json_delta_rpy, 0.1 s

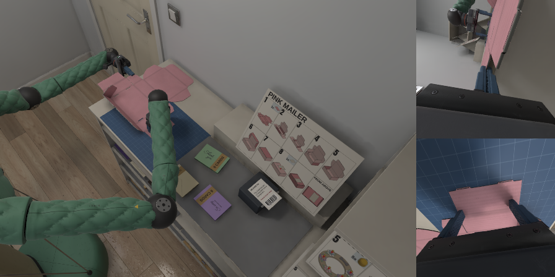R 812 -78 16, -1 17 -99, -100 -8 0, 100. L 917 296 2, 1 -100 0, 0 0 -100, 2. Base. Camera 364 -914 1253, 38 41 -83, 74 -68 0

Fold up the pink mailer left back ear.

{"left": {"position": {"x": -0.1, "y": -0.3, "z": 1.5}, "rotation": {"roll": 0.1, "pitch": -2.8, "yaw": 0.0}, "grip": 0.00}}
